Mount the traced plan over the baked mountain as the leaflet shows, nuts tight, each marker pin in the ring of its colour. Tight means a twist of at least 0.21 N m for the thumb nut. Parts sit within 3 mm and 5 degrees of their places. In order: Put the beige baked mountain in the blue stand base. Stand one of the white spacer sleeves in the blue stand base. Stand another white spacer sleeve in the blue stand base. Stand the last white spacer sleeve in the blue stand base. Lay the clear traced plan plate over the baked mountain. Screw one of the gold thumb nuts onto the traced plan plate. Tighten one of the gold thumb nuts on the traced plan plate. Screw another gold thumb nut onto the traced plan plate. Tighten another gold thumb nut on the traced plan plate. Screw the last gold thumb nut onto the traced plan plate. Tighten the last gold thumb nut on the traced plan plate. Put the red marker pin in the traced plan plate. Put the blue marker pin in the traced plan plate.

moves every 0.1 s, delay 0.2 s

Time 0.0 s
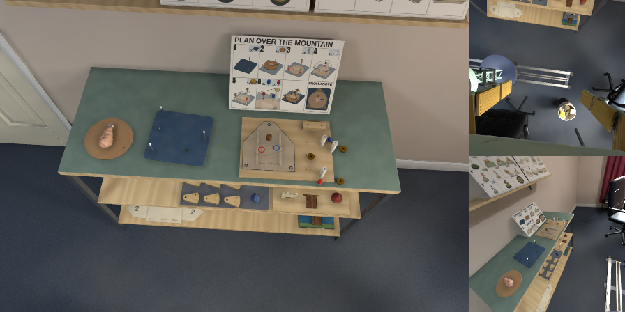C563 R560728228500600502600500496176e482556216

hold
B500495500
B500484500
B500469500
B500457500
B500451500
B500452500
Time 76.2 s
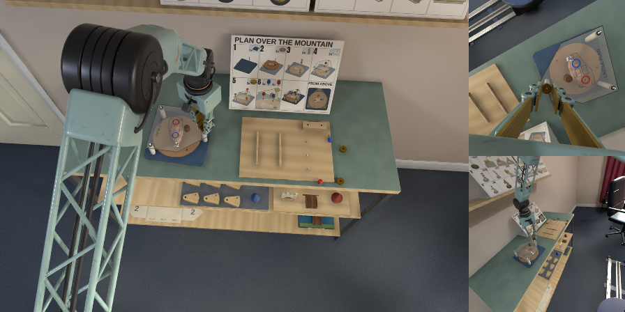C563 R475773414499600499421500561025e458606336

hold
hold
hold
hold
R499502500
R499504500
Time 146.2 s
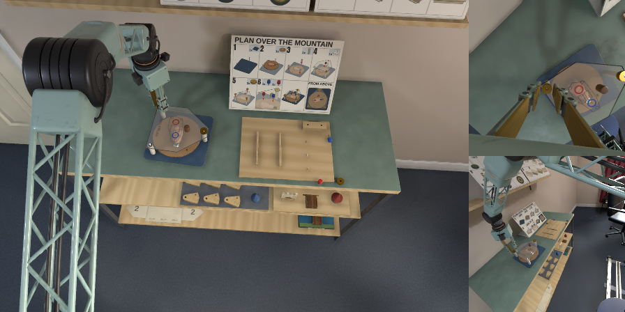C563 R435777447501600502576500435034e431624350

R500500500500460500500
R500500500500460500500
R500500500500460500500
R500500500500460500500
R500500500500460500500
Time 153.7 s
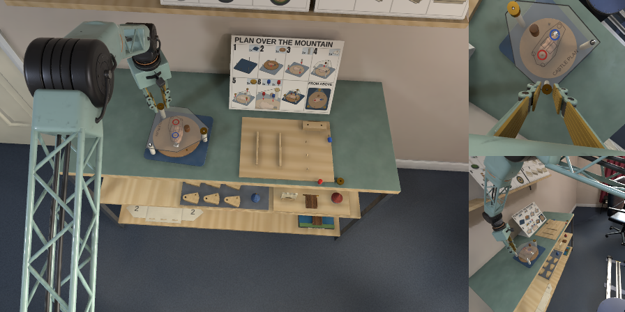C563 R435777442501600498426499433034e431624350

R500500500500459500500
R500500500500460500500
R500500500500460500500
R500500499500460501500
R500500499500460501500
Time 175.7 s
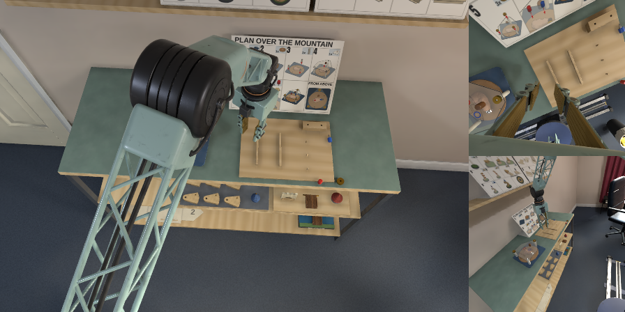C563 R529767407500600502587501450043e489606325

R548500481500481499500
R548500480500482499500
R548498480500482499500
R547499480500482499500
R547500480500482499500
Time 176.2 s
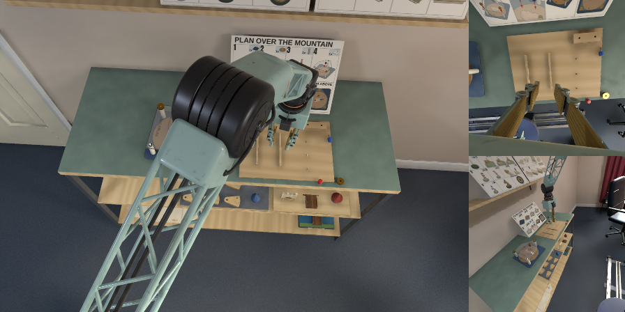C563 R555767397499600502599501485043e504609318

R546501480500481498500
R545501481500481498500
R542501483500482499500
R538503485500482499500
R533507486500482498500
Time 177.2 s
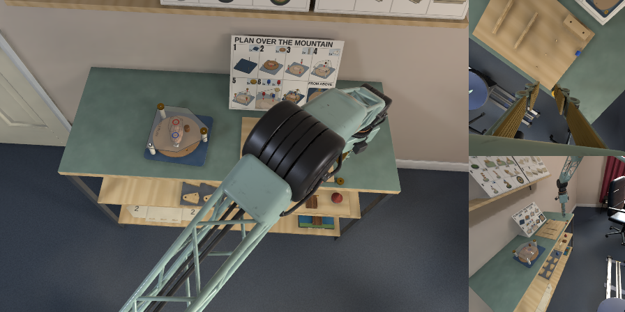C563 R593771380498600502586501552043e529622307

R517514493500482498500
R516514494500482499500
R514518494500483499500
R512522494501486499500
R507520497501492499500
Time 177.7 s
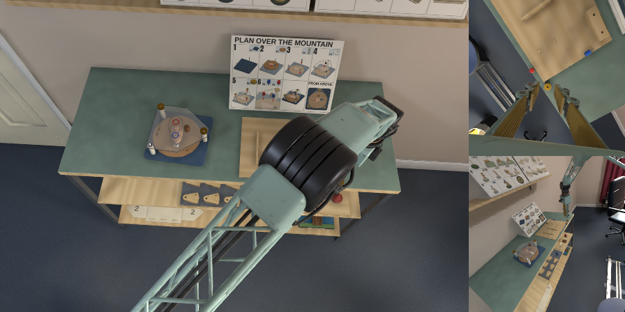C563 R602780375498600500560501580043e535630307

R503514499
R499508500500500499500
R499505500
hold
hold
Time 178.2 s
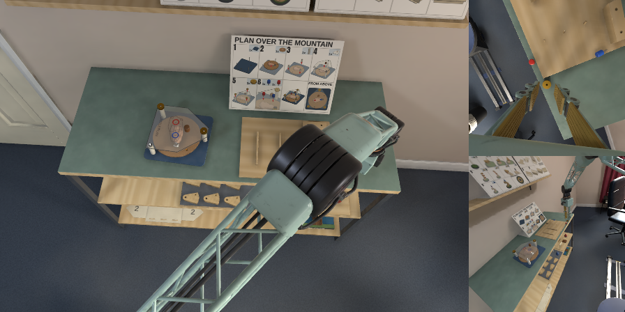C563 R604787374498600501554500584043e537634307

hold
R500503501
R500507501
R500513501500499500500
R500516500
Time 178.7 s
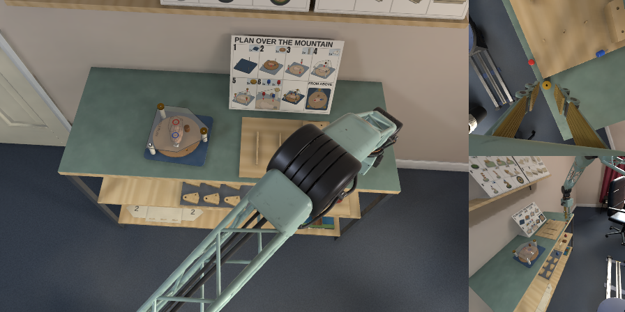C563 R604788374499600501554500584043e537635308

R500513500
R500508500
R500504500
hold
hold
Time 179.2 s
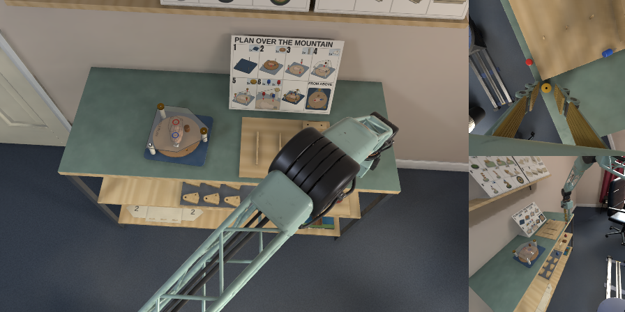C563 R604794374499600501553500585043e538639309

R500500499
hold
hold
R499499500500500500474
hold
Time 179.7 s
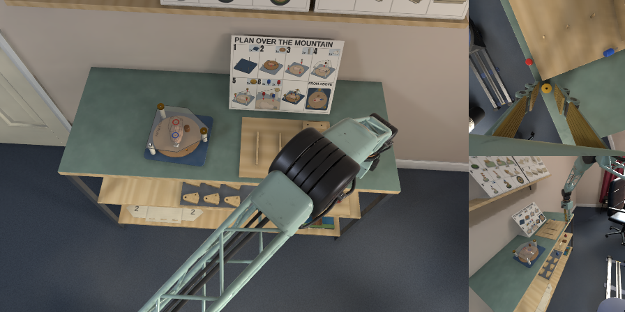C563 R604795374499600501553500585043e538639309

R500500500
hold
hold
hold
R500499500
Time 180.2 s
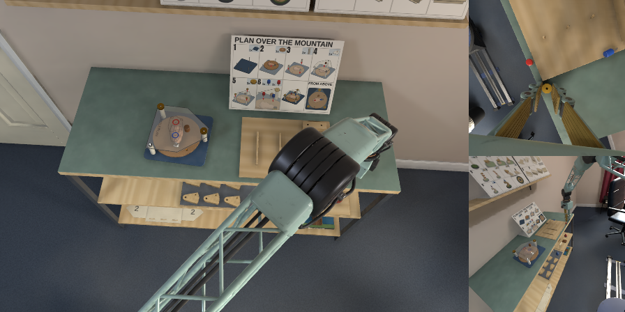C563 R603794374499600501553500585026e538639309

R500494500
R499486500
R493475501500498500500
R485466503500495501500
R475461505499492501500
R467463506499489501500
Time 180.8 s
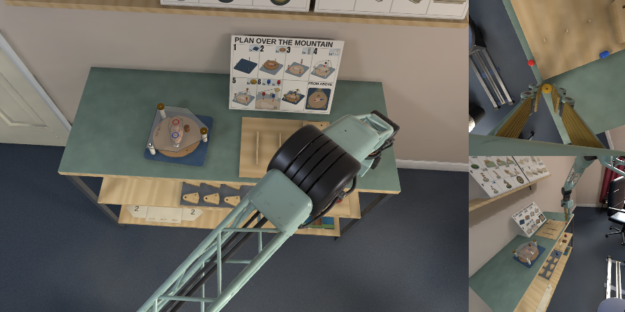C563 R601787374499600502551499586026e535630307

R460469507499488501500
R455475506499488501500
R451485507498487502500
R448492509498487502500
R448496511499488502500
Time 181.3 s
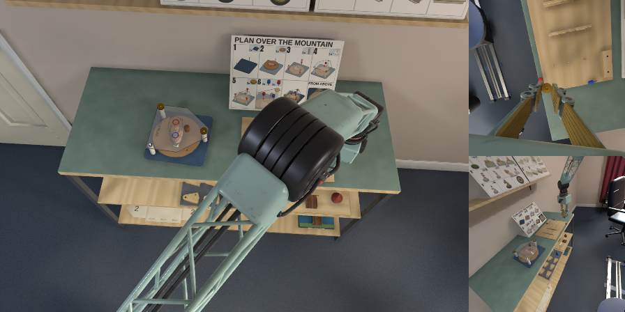C563 R578769377500600502530499595026e519611308

R448498510499488502500
R449499509499488501500
R449500508500488501500
R449498509500488502500
R449498510500489502500
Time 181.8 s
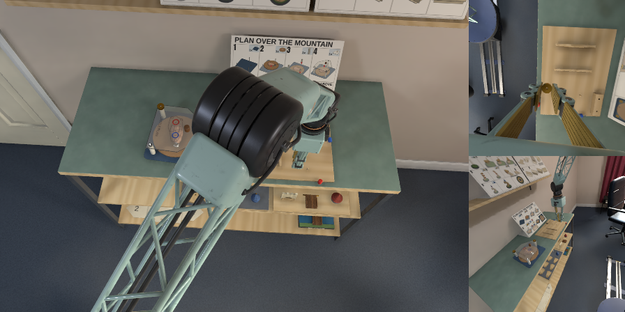C563 R552768381500600500509500600026e503601313

R448500510499489502500
R447500508499488502500
R448501508500488501500
R449500509500488501500
R449499509500488502500
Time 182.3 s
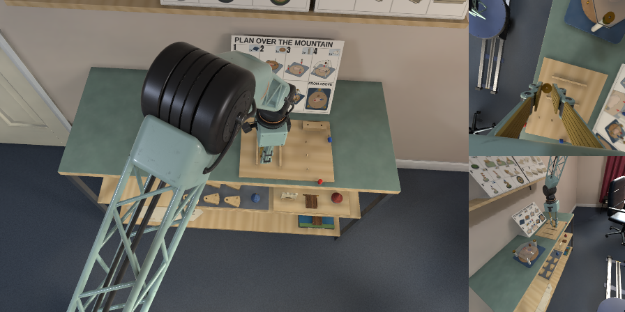C563 R524768385499600500487500599026e487595317

R449500509499489502500
R448501510499489502500
R447500510500488501500
R448500509500488501500
R449499510500488502500
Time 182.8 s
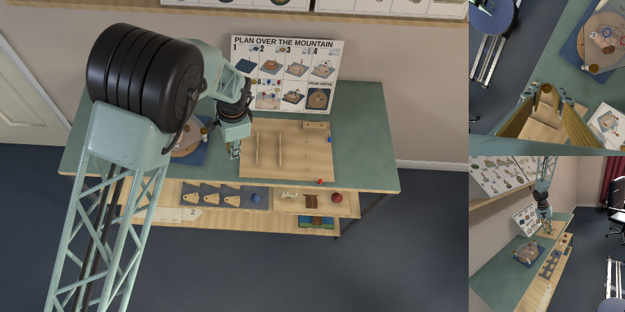C563 R495768389499600499465501594026e469592322

R450500510500489502500
R450500509500489502500
R449500509500488501500
R448500509500488501500
R449500509500489501500
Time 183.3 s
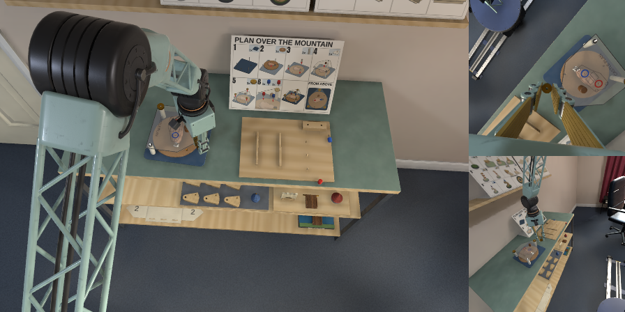C563 R465768394500600499443501582026e452591326

R450499510500489502500
R450499510500488502500
R450500509500488502500
R453502507501490501500
R460505506501491501500
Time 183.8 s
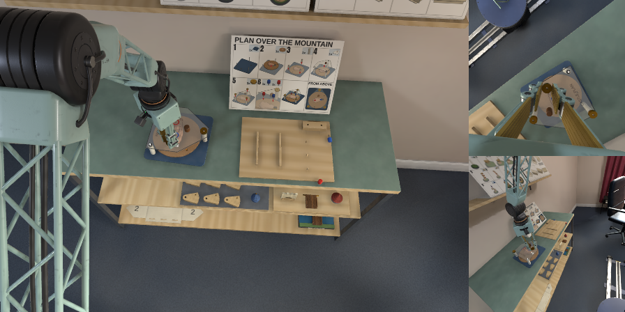C563 R440768398500600498428501569026e434592329

R476507504
R492508502
R500507500500500502500
R501505499
R500504500
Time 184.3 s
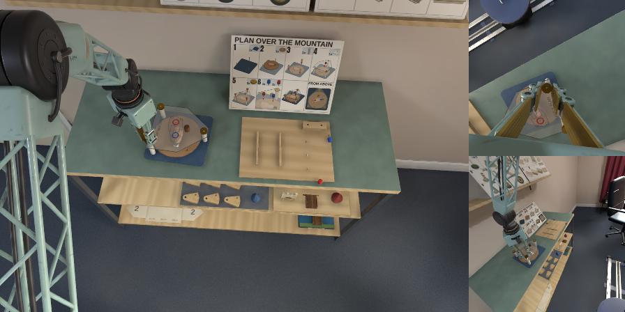C563 R426771400500600498421501561026e427594331

R500502500
hold
R500500500
hold
hold
R500501501
